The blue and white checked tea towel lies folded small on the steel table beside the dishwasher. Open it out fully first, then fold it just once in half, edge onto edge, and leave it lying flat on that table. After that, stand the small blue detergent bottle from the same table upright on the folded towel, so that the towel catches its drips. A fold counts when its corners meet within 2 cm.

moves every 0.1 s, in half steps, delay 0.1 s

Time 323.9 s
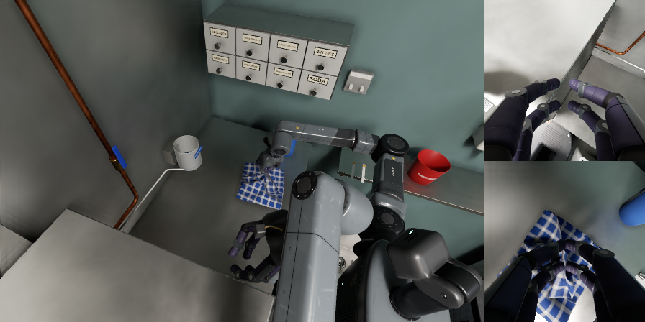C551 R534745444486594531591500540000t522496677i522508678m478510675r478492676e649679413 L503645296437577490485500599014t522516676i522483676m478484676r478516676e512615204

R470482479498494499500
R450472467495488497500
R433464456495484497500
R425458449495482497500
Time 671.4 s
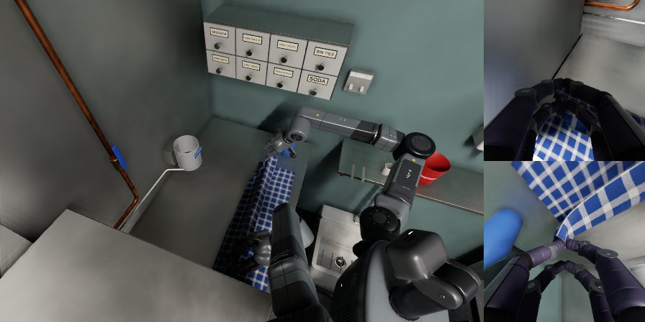C551 R539727457468587539422500437000t522492677i522511677m478507678r478493678e662668404 L497726323425566492493504600000t523505677i522492678m478490677r478509677e524611253

hold
hold
hold
hold
hold
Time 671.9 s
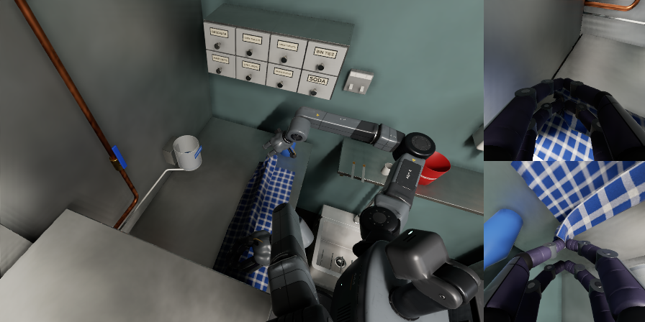C551 R539727457468587539422500437000t522492677i522511677m478507678r478493678e662668404 L497726323425566492493504600000t523505677i522492678m478490677r478509677e524611253

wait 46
R509510496 L511510493499500497500
R519522493499500497500 L525522490500500496500e503500507
R533538488498500496500 L543536484500502493500e503504514
R544552485497500498500 L553548479501504491500e498508515
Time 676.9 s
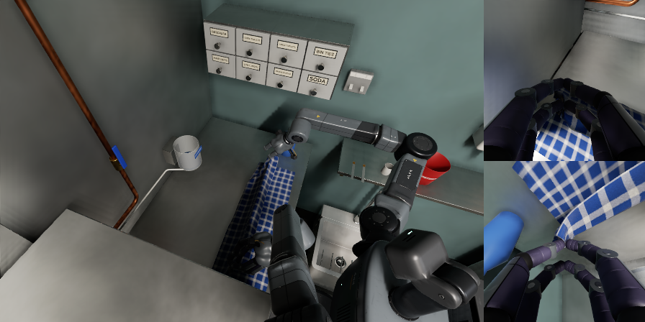C551 R541730456469587538422500437000t522492677i522511677m478507678r478493678e665667401 L500729321427568492493504600000t523505677i522492678m478490677r478509677e525611254

R547556484 L556556478502504489500e496512518
R545556483498500499500 L553556479502504489500
R545554483 L544554482502504489500
R544552485498500499500 L537554485502502489500
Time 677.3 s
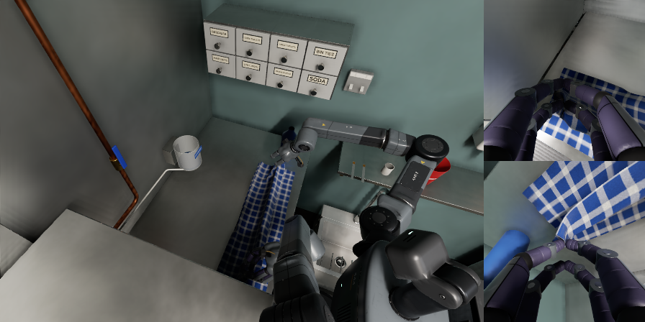C551 R551742453470588537422500437000t522492677i522511677m478507678r478493678e670664396 L511740317431572495496504600000t523505677i522492678m478490677r478509677e524613258

R539550486 L532552487504500490500
R535546489e516494482 L525548490502500492500
R528540489e513502487 L517542492501500494500
R521532492e508498491 L511536493501500494500
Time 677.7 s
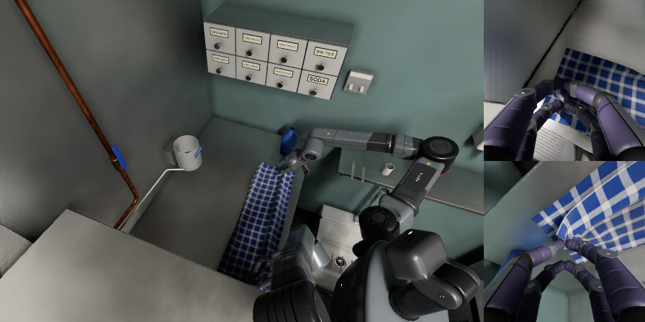C551 R561754450470588537422500437000t522492677i522511677m478507678r478493678e675662391 L519753315436577497497502600000t523505677i522492678m478490677r478509677e522619265

R513524494 L508526495500500496500
R508516495 L504518498
R504508498 L501508498499500497500
hold
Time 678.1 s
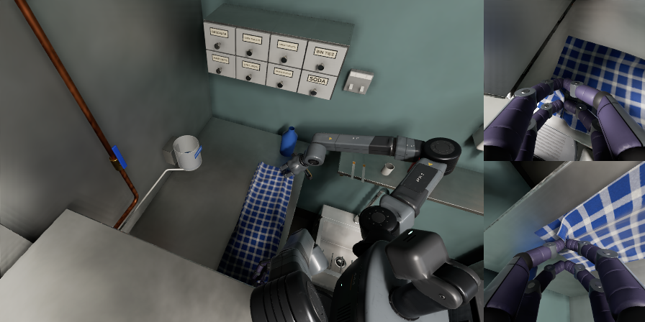C551 R563759449470588537422500437000t522492677i522511677m478507678r478493678e675661390 L521758314438578497497502600000t523505677i522492678m478490677r478509677e522621268

hold
hold
hold
L500500500
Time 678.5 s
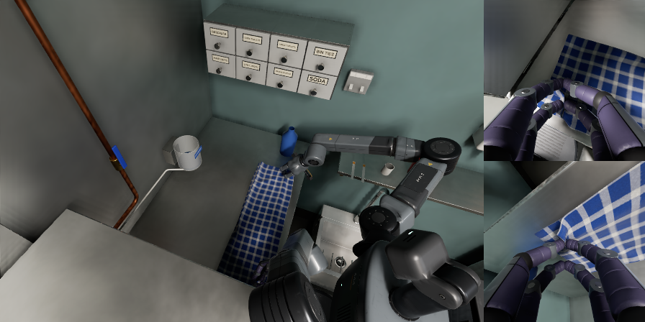C551 R563759449470588536422500437000t522492677i522511677m478507678r478493678e675661390 L521759314439579497497502600000t523505677i522492678m478490677r478509677e521621267

hold
hold
hold
hold
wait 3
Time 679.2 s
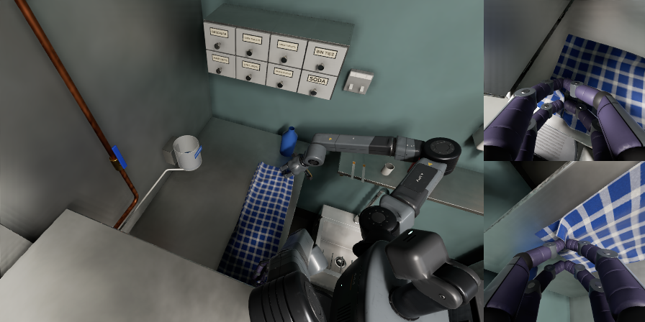C551 R563759449470588536422500437000t522492677i522511677m478507678r478493678e675661390 L521759314439579497497502600000t523505677i522492678m478490677r478509677e521621267

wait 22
R493488503 L492488502499500502500
R484472507 L484472507500500504500
R473452509 L472452511499500506500
R464436513 L464436513498500508500
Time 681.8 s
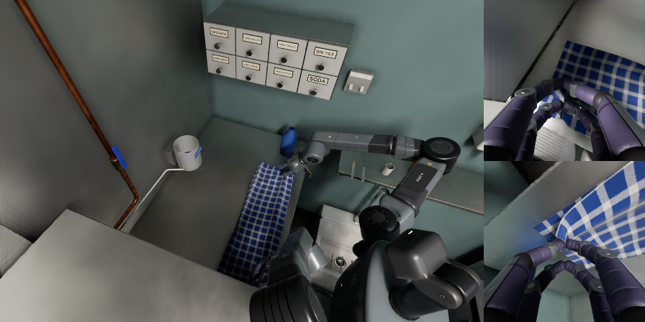C551 R560753450470588536422500437000t522492677i522511677m478507678r478493678e674662391 L517752315437577497498502600000t523505677i522492678m478490677r478509677e521618263

R458428514 L460430515496498510500
R457426516e480518525 L459428517496498510500
R457428516502500501500 L459426517499498509500
R457426516503500502500 L457426516499498509500e511476462
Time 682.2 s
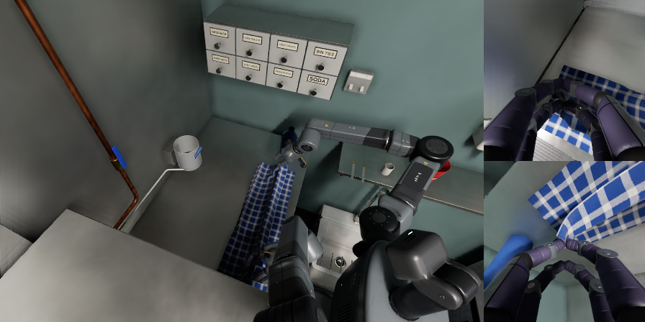C551 R551737453470588537422500437000t522492677i522511677m478507678r478493678e670665396 L508736319432573495496504600000t523505677i522492678m478490677r478509677e522613254

R457426513505500503500 L458428514498498508500e514478466
R458426511505500503500 L459428513499496509500
R461426514505500503500 L461426514499496509500
R465424511505500503500 L465424511500498507500
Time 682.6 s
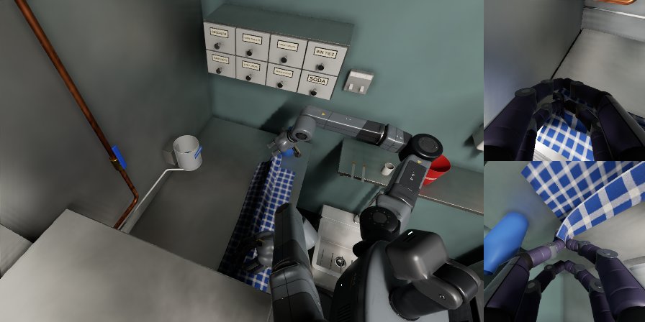C551 R542722456469587539422500437000t522492677i522511677m478507678r478493678e666667400 L500722321428569493494504600000t523505677i522492678m478490677r478509677e524609248

R475422506507500504500 L476422509501500506500
R487418499506500506500 L487418502501500506500
R496416495507500507500 L497414498501500506500e491496457
R503418495509500505500e499508502 L500414496501500506500e490498456
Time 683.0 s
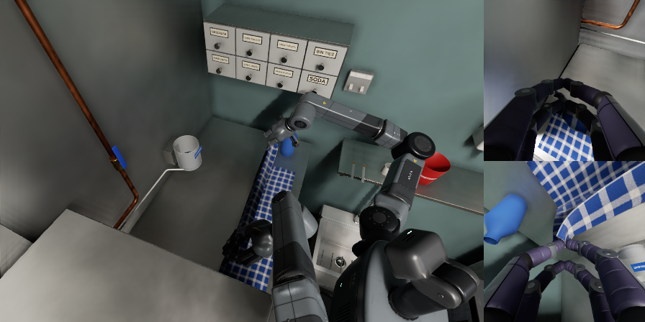C551 R537704457465584542422499437000t522492677i522511677m478507678r478493678e662668404 L495703323426566493494503600000t523504677i522492678m478490677r478509677e526606239

R509426494507500504500 L509426494502500504500e504492463
R515434491505500503500 L517434492e498496468
R526444488505500503500 L525442490501500503500e486504473
R527454486 L526454488e495502481
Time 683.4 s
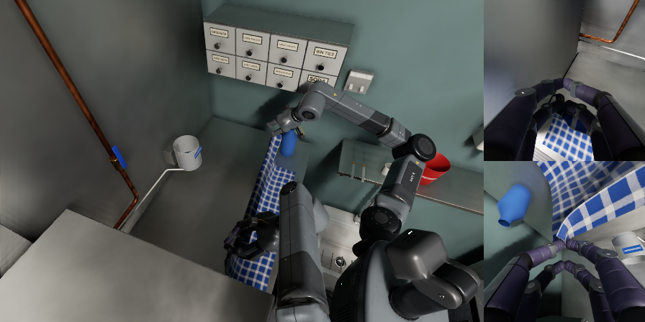C551 R541687455462580547422500437000t522492677i522511677m478507678r478493678e664668402 L498686321424565494494502600000t523504677i522492678m478490677r478509677e523606229

R510478495 L511478493499500502500
R488508504 L488504504
R463538517498500499500 L463534517497500501500
R445556525497500498500 L448556524496498502500
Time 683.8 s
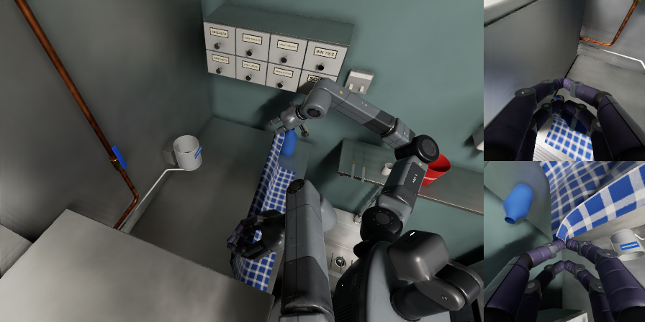C551 R541686455462580547422500437000t522492677i522511677m478507678r478493678e664668402 L498684321423564494494502600000t523504677i522492678m478490677r478509677e523606228

R439564526495500497500 L443562524
R443562524496502495500 L444560522499500502500
R445558520498502496500t500516492i500476489m500475487r500525487 L446558519
R445558520498500499500t500518491i500472487m500472485r500528485 L446558519499500502500
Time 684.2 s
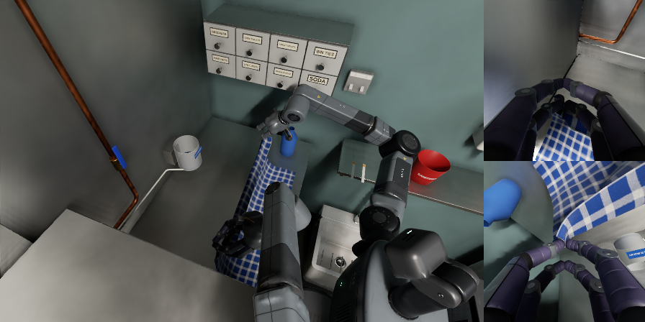C551 R526701461465583544422500438000t522492677i522511677m478507678r478493678e650672411 L484699327423563492493504600000t523505677i522492678m478490677r478509677e517611238

R444558522497498498500t500521489i500469484m500469482r500531482 L447558521e483522539
R449556522497500498500t500523488i500466482m500466480r500534480 L449556522501500503500
R461544518498500499500t500517491i500474487m500473485r500527485 L461544518
R473528509498500499500t500515493i500478490m500477488r500523488 L476528509499502502500
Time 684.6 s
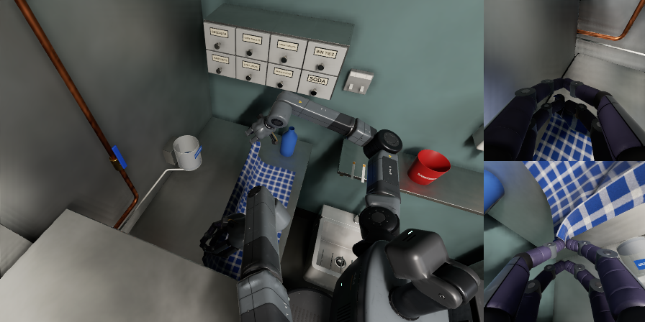C551 R516713465467585541422500437000t522492677i522511677m478506678r478494678e641676416 L474710331422562491492505600000t523504677i522492678m478490677r478509677e514615245

R488510500500500500500t500513494i500479491m500479490r500521490 L490510501
L498502496
L501500498
Rr500522489
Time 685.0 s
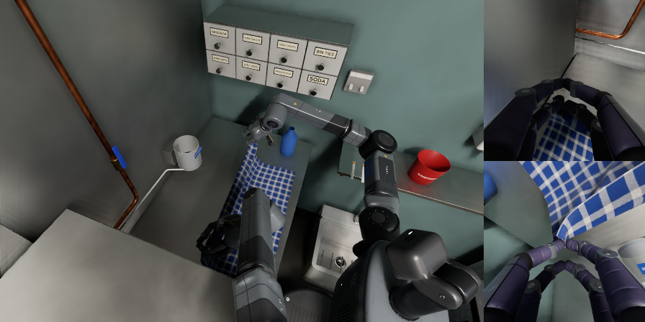C551 R514715466467585541422500437000t522492677i522511677m478507678r478493678e638678417 L472713331422562491493505600000t523504677i522492678m478490677r478509677e512617247

hold
hold
hold
hold
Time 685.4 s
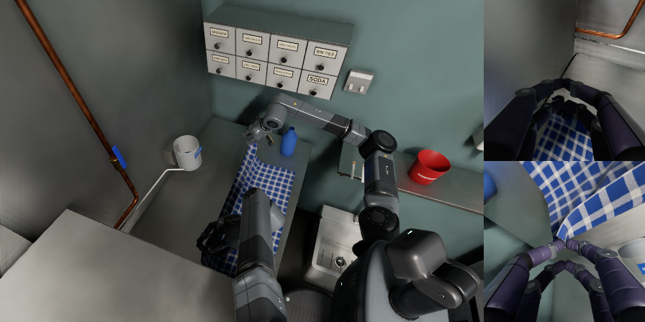C551 R514715466467585541422500437000t522492677i522511677m478507678r478493678e638678417 L472713332422562491493505600000t523504677i522492678m478490677r478509677e512617247

hold
hold
hold
R500500500
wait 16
R513504494 L513504494
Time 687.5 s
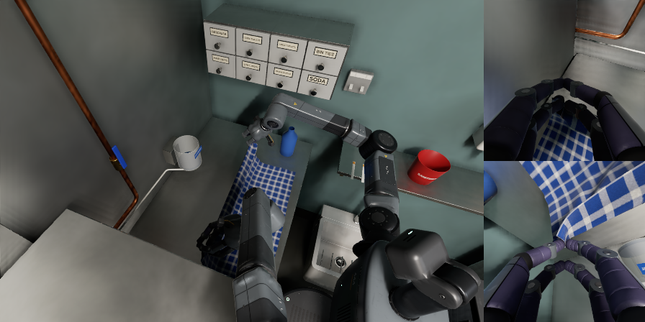C551 R514715466467585541422500437000t522492677i522511677m478507678r478493678e638678417 L472713331422562491493505600000t523504677i522492678m478490677r478509677e512617247

R530510490498500499500 L529510487501500498500
R552516485497500498500 L550518479500500496500
R567522475497500498500 L565526474500500496500
R572532474498500496500t500515493i500478490m500477488r500523488e566472465 L570536475500500496500
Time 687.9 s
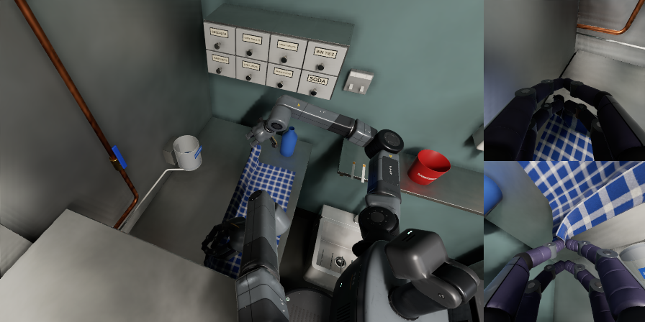C551 R522718463468586540422500437000t522492677i522511677m478507678r478493678e648672412 L480716328423563492493505600000t523504677i522492678m478490677r478509677e513617247

R569540476497500498500t500517492i500474488m500473486r500527486 L568544474500500493500
R563550478497500498500t500519490i500471485m500470483r500530483 L562552475501502491500
R560558478495500497500t500522489i500468483m500467481r500533481 L559556477501502491500e499510513
R559554477t500519490i500471485m500470483r500530483 L556556478499502490500e500512519
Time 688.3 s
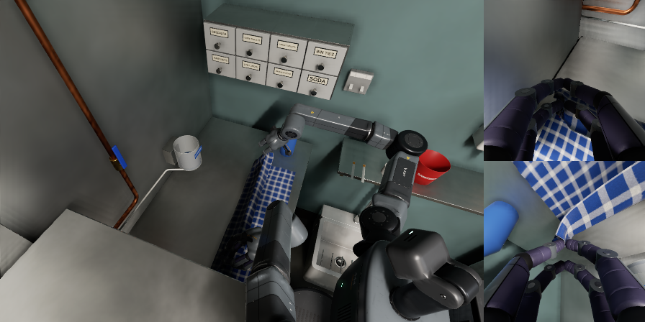C551 R537728458469587539422500438000t522492677i522511677m478507678r478494678e661667404 L495727323426567493495504600000t523504677i522492678m478490677r478509677e513618250

R558550479497500498500t500518491i500473487m500472485r500528485 L552552480499502490500e496512518
R544540485t500515493i500478490m500477488r500523488 L541540483501502491500
R527528491t500513494i500479491m500479490r500521490 L528528489
R512512496r500521489 L512514496
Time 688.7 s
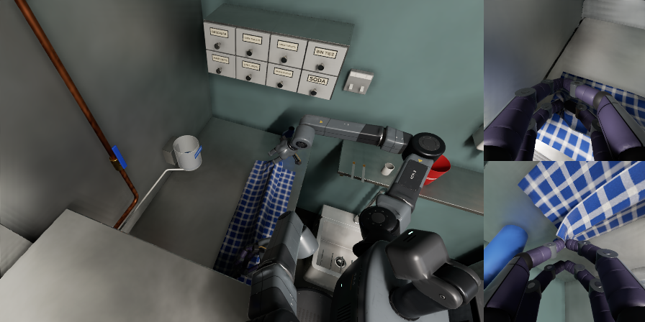C551 R548738454470588537422500438000t522492677i522511677m478507678r478493678e668663398 L506737319430571494496504600000t523504677i522492678m478490677r478509677e512620254

R504504498499498497500
Rm500478489 L500500500
R500498500 L501500498
hold
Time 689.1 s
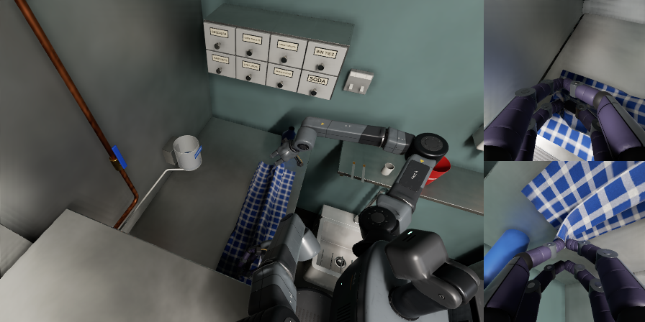C551 R549740454470588537422500437000t522492677i522511677m478507678r478493678e668663398 L507738319431572494496504600000t523504677i522492678m478490677r478509677e512621254

hold
hold
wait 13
Le509490501
Le529476506
